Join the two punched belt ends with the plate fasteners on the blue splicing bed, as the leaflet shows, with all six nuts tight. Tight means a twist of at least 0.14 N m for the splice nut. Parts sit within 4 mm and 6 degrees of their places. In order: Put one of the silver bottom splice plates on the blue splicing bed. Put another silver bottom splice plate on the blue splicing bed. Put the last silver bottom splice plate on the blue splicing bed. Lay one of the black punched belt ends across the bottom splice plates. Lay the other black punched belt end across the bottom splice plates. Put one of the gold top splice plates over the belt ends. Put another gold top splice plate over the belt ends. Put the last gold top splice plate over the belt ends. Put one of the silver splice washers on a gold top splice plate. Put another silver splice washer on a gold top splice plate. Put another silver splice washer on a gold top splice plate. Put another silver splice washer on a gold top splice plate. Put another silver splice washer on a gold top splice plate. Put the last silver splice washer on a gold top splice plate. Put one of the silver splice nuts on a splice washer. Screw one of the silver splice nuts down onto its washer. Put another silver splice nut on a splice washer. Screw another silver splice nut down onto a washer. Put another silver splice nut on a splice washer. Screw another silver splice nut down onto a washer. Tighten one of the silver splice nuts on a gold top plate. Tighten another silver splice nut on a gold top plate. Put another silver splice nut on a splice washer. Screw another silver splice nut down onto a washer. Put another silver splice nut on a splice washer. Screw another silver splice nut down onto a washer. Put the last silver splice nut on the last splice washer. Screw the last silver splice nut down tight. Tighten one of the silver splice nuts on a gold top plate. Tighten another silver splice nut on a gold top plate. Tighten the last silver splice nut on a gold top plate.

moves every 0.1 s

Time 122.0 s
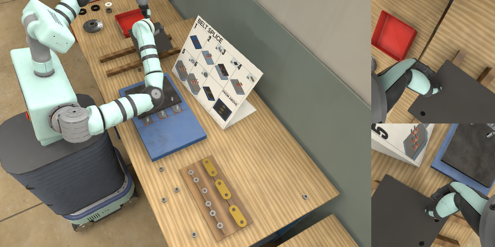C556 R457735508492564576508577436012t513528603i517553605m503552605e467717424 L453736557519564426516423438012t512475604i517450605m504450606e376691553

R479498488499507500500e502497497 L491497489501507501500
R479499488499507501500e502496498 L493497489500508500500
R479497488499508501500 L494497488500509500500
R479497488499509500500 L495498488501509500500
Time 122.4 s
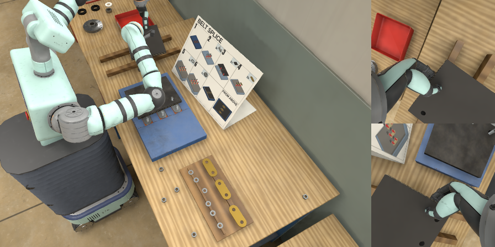C556 R449735504500564577500577436012t512528603i517552605m503552605e469716423 L450736552509564424509423437012t513475604i518450605m504450606e373691554

R479498488499509500500 L497497487501510500500
R479499488499510500500 L499497486501510500500
R480497488499511500500 L501497486501511500500
R480497489499511501500 L502497486501512500500
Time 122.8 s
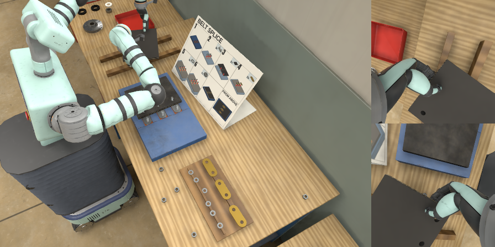C556 R441735499511564576492577436013t512528603i517553605m503552605e469711423 L449735547499564423500423436012t512475604i518451605m504450606e375691553

R480497489499511501500 L502498486501512500500
R480497490499512500500 L503498485501512500500
R481497491499513500500 L504497484501512500500
R482498491499513500500 L505497483501513500500
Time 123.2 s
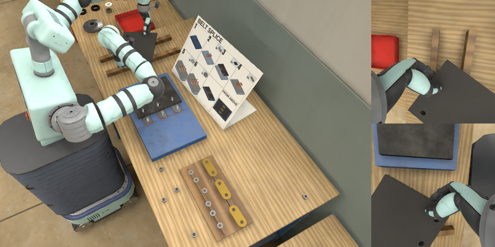C556 R432735495527564572478577440013t512527604i517552605m503552605e468704426 L450735541483564425487423437012t512475604i518451605m504450606e379691552

R483498491500513501500e495491508 L506497481500513499500
R484497492500513501500t502511497m500493497 L506498481500513499500
R484498493499513500500 L506498481501514500500
R485498493499513500500 L507497480501514500500
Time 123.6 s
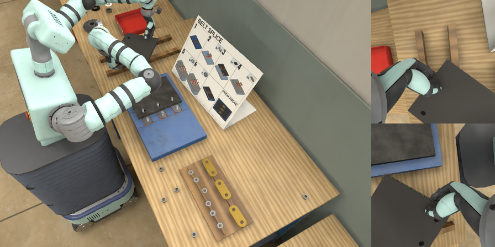C556 R426735492541564565466577445012t513527604i517552605m503552605e465698430 L453736533467564430474423442012t512475604i518451605m504450606e385692549

R486497493499514501500 L508497479501514499500t502486496m500503499
R486497493499514501500 L508497479501513499500
R488497494500513501500 L507498479501513499500
R489497494500513501500 L507497478501513499500
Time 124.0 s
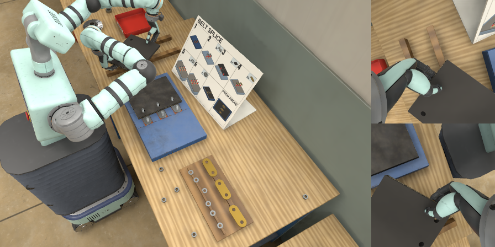C556 R421735490554564555455577454012t513527604i517552605m503552605e461691434 L456736524454564439462423448012t513475604i518451605m504450606e392693544

R490497494499513500500 L508496477500513500500
R492497494499512500500 L508496477500512500500
R493497494500511501500 L508497477501512499500
R494497494500511501500e497497502 L508498477501511499500
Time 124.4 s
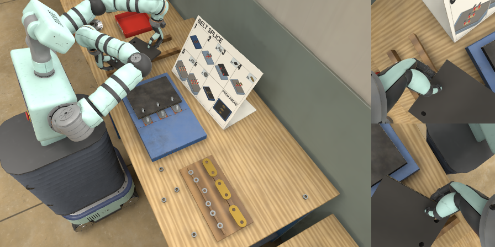C556 R418735488563564543448577463013t513527604i517552605m503552605e457685436 L459735515442564449453423457012t513475604i518451605m504450606e399693538

R496497493500511501500 L508498477500510499500
R497497493500510501500 L508497478500510499500
R498497493499508501500 L507497480501509499500
R499497494499507501500 L507497483501507499500
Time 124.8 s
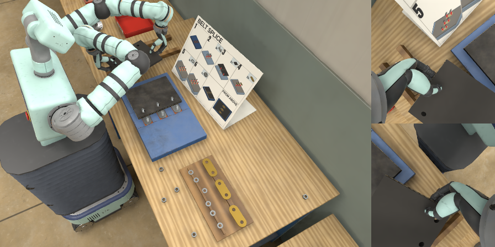C556 R418735485569564533443577471012t513527604i517552605m503551605e456682436 L462735506435563458447423465012t513475604i518451605m504450606e405693532

R499497494500506501500 L506498485500505499500
R499498494500504501500 L504498488500504499500
R499498495500503501500 L503497490501503499500
R499498496500503500500 L503497492501502499500
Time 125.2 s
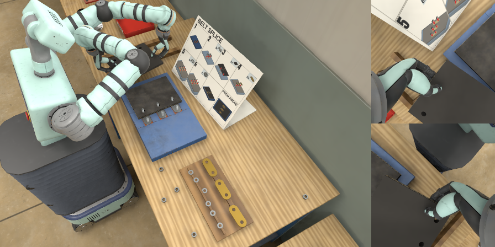C556 R418735483571564528440577476013t513527604i517552605m503551605e456681436 L464735500432563463445423469012t513475604i518451605m504450606e409693528

R499497497 L503497495500502499500
R499497498 L502497497
hold
R498497498500500501500
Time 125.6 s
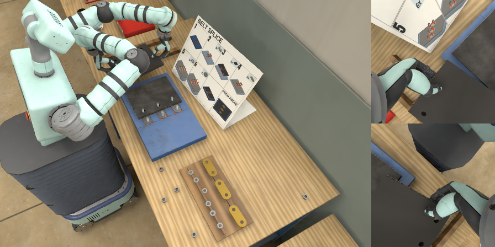C556 R419735483572564526440577477012t513527604i517551605m503551605e456680436 L465735499431563465444423470012t513475604i518451605m504450606e410693526

R498497498
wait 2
Rt501512496 B500497499
B500488496
B501477493
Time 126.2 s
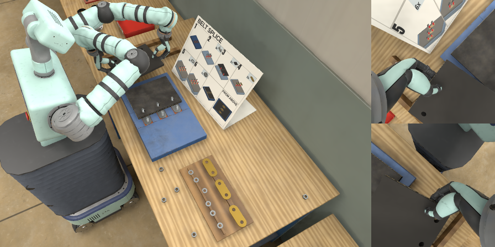C556 R419735482573564526440577477012t513527604i517551605m503551605e457680433 L466735497431563465444423471012t513475604i518451605m504450606e412693524

B501465490
B500455486
B500447483
B501441481
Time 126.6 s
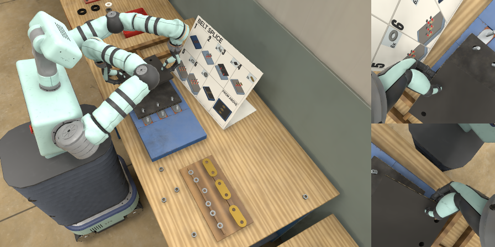C556 R432735461573564523439577480012t513527604i517551605m503551605e467680412 L479735475430563468443423473012t513475604i518451605m504450606e425693505

B501438481
B500437480
B500439480
B501444482
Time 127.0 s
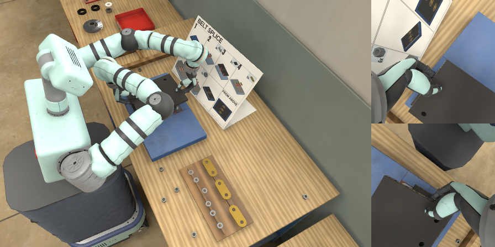C556 R448735432575564518438577484012t513527604i517551605m503551605e480680382 L496735443428563472441423476012t513475604i518451605m504450606e444693477

B501451485
B500459488
B500470490
B501482494
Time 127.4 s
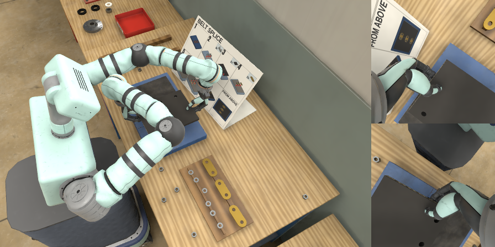C556 R458735412575564516437577487012t513527604i517551605m503551605e487680361 L506735421427563475441423478012t513475604i518451605m504450606e455693458

hold
hold
hold
hold
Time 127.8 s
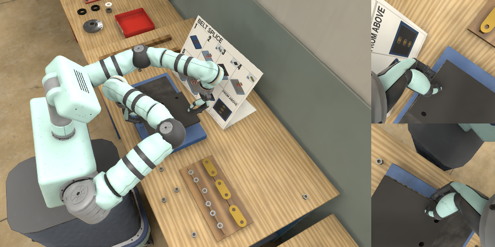C556 R458735412576564515438577487012t513527604i517551605m503551605e488680359 L507735421427563475440423479012t513475604i518451605m504450606e456693456

hold
R499499496500500500500 L499499497501500500500
R499502498 L499502499
R498504499 L499504500
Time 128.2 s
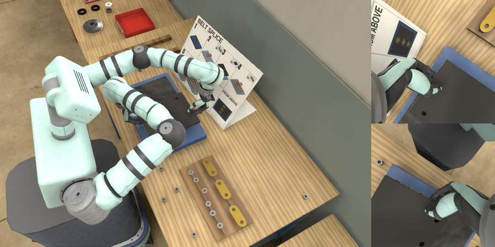C556 R459735411576563515438577487012t513527604i517552605m503551605e488680359 L507736420426563476441422479012t513475604i518451605m504450606e456693456

R498505498 L499505499
R499505497500499501500 L499505498
R499506496 L499505497500499499500
R499506496 L499506497
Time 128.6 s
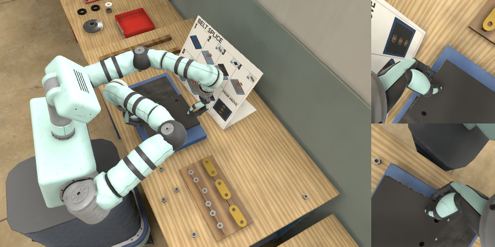C556 R459739410576564515438577486012t513527604i517552605m503551605e489683359 L507739420426563475441422478012t513475604i518451605m504450606e456695456

R498505497 L499506498
R498504498 L499504499
R498502498 L499502499
R499500498
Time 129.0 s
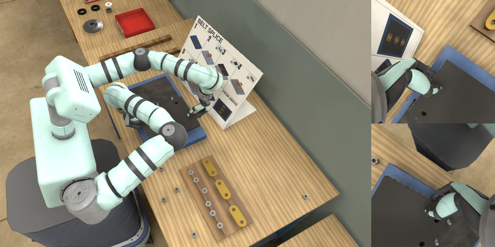C556 R458741410576564516438577486012t513527604i517552605m503551605e489684359 L507742420426563475441422478012t513475604i518451605m504450606e456697456

hold
hold
hold
Lt503486496
R498498499
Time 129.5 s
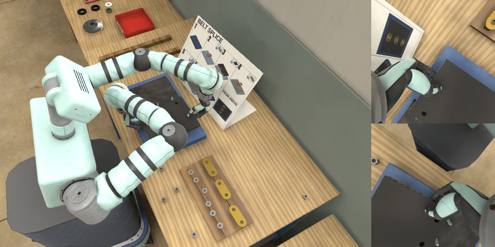C556 R459742410576564516438577486012t512527604i517552605m503551605e489685359 L507742419426563475441422478012t513475604i518451605m504450606e456697456

L500498500
R498498499
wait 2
R498498500
R498499500 L500498499
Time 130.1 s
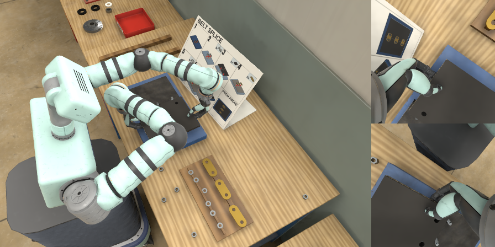C556 R459742410576564516438577486012t513527604i517552605m503551605e489685359 L507742420426563475441422478012t513475604i518451605m504450606e457697456

R498499500 L500499499
R498500499 L499500499
R498501499 L499500499
R498501499 L499501499
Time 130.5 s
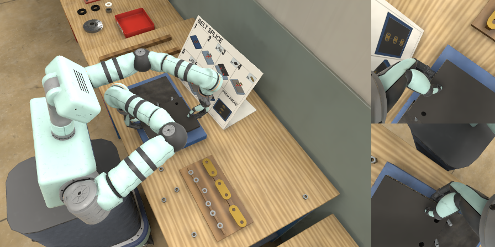C556 R459743410576564516438577486012t513527604i517552605m503551605e489686360 L507744420426563475441422478012t513475604i518451605m504450606e457698456

R498501499 L499501499
R498501499 L500501499
R499501499 L500501499
R499500499 L500501499
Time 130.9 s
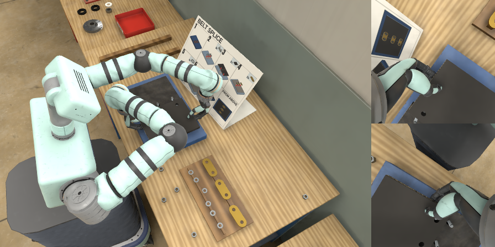C556 R459745410576564515438577486012t513527604i517552605m503551605e489687360 L507745419426563475441422478012t513475604i518451605m504450606e457699456

R498499499
hold
hold
R499499498 L499498500
R499500498 L499499500
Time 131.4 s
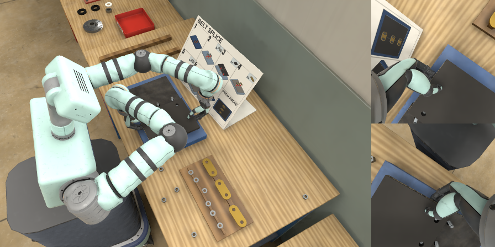C556 R459745410576564516438577486012t513527604i517552605m503551605e490687360 L507746420426563475441422478012t513475604i518451605m504450606e457699456

R499501498 L499500499
R499501498 L499501499
R499500498 L499501499
R499500498 L499501499
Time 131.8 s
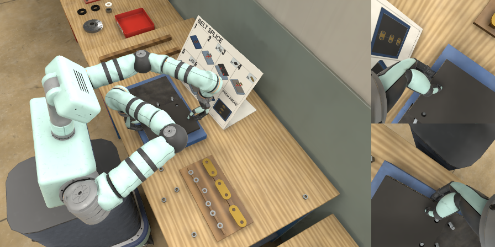C556 R459746410576564516438577486012t513527604i517552605m503551605e490688360 L507747420426563475441422478011t514475604i518451605m504451606e457700456

Lt501486496
Rt499512497m501495497
hold
Lt500485495m499500499
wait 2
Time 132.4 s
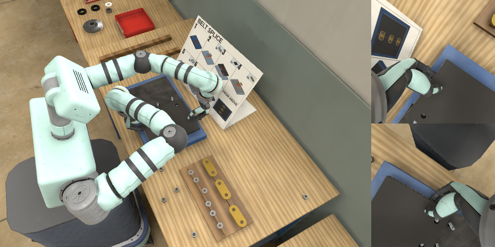C556 R459746410576564516438577487012t513526604i517552605m503550604e490688360 L507747419427563475441422478011t514475604i518451605m503452605e457700456

L499499499t500489497i500509497m500499500
R499498499 L499497500t500496499i500503499m501500500
L499496500t500501500i500499500
R498497499 Lt500502500m500499500
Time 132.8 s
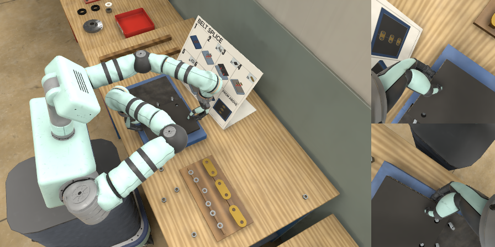C556 R459746410576564516438577486012t513527604i517552605m503551605e490688360 L507746420426563475441422478013t514476604i518449606m504451606e457700456

L501496499t500502500i500499499m500498499
L503496500t500503500i500499499m500497499
L504497502t500503500i500498500m500497499
L505497503t500502500i500498500
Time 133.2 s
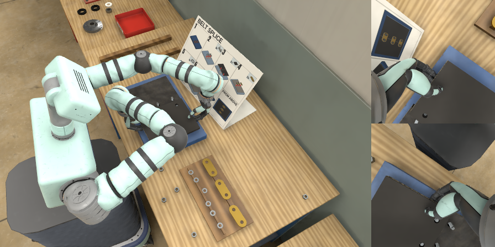C556 R459746410576564516438577486012t513527604i517552605m503551605e490687360 L508746420427563475441422478018t514479604i518446605m504448605e457700455

L507498503t500499500m499498500
L508498503i499500500
L506498503i500498500m500497500
L505499502
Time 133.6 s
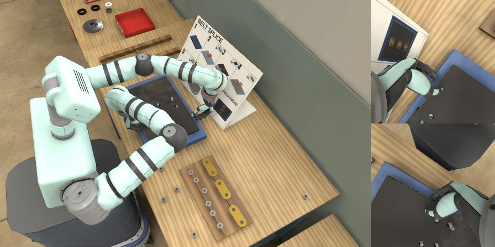C556 R458746410575564515438577486012t513527604i517552605m503551604e490687360 L511746422427563475441422478020t514478604i517445605m503446605e459700452

L504498502t499500500
L503498501
hold
L499498499
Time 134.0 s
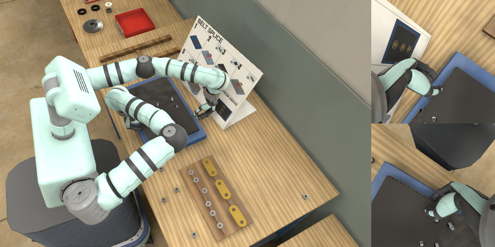C556 R458746410575564516438577486012t513527604i517552605m503551604e490687360 L514746423427563475441422478021t513478604i518443605m503444605e460700449

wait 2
Rt500508497i500493498m501496498
Rt500503499i500498499m500498499
R499497499t500499500i500501500m500501500
R499496499t500499500i500501500
R497497498t500498500i500501500m500502500
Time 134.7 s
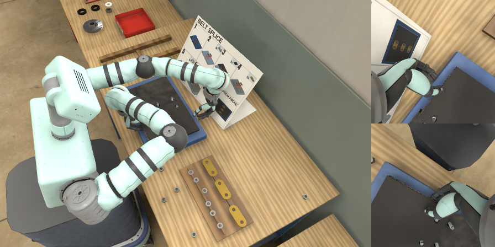C556 R458745410575564515438577486015t513526604i517554605m503553605e490687360 L514746423427563475441423478021t513478604i518443605m503444605e460700449

R495498497t500497500i500501500m500502500
R493498496
R491498495m500501499
R490498495i500500499
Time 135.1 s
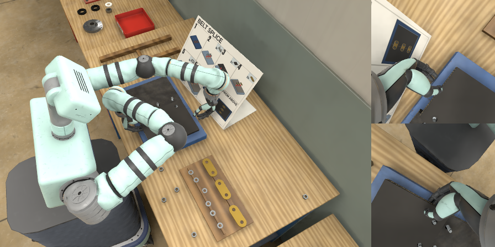C556 R456745408575564516437577486019t513524604i517555605m503555605e489686360 L514746423427563475441423478021t513478604i518443605m503444605e460700449

R491498496
R492499496i500500499
R493499496t500499500i500500501m500501500
R494498497i500501501m500501501
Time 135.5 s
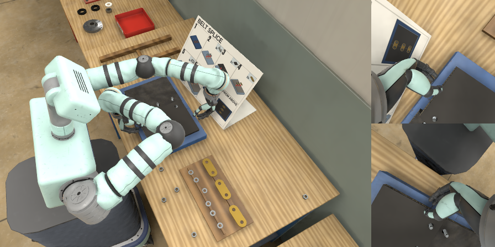C556 R452745407575564516438577486020t513523604i517556605m503555604e488685362 L514746423427563475441423478021t513478604i518443605m503444605e460700449

R495498497m500501501
Rt500499501
hold
hold
hold
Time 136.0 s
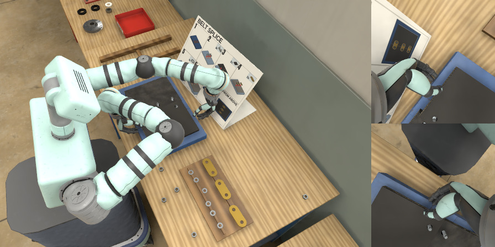C556 R452745407575564516437577486022t512522605i517556605m503556605e487685362 L514746423427563475441423478021t513478604i518443605m503444605e460700449

L499490499500499498500t500498500i500502500m500502500
L498482500501499496500t500496500i500504500m500504500
L495479503503499494500i500504500
L490479506504498491500t500497500i500505500m500504500
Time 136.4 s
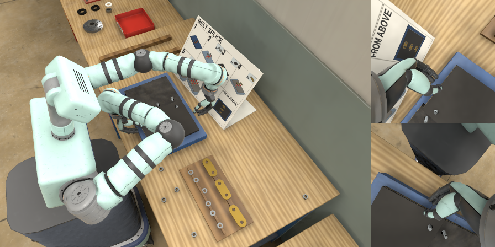C556 R452745406575564516437577486022t512522605i517556605m503556605e487685362 L513739424432569476435428475015t513475604i518447605m503447605e458696453

L482483511504498488500t500497500i500505500m500504500
L476488515505498487500i500505500m500504500
L473491516506498487500t500497500i500505500m500504500
L473491516505498487500t500497500i500505500m500504500
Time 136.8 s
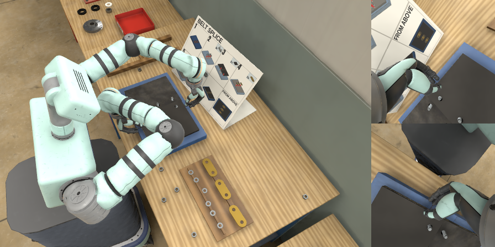C556 R452745407575564516437577486022t512522605i517556605m503556605e487685362 L503735431449584480423446467006t513472604i518453605m503452605e446692471

L474492515505498487500i500505500m500504500
L474494515506498487500t500497501i500505500m500505501e471502527
L473496514506498486500t499497500m500505500
L473498513506498487500t499496500
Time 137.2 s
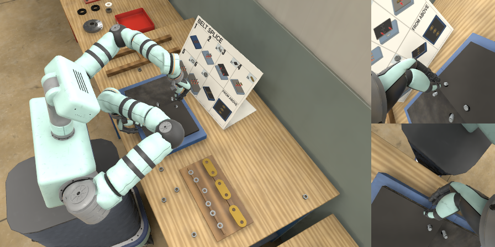C556 R452745407575564516437577486022t512522605i517556605m503556605e487685362 L492733438470594487414467461000t513468604i518458606m503457606e432691484

L474501511506498487500t500495500
L475504507506498487500
L477507503506498489500t500498499i500502499
L481509500506499490500t501494497i499505498m500502499
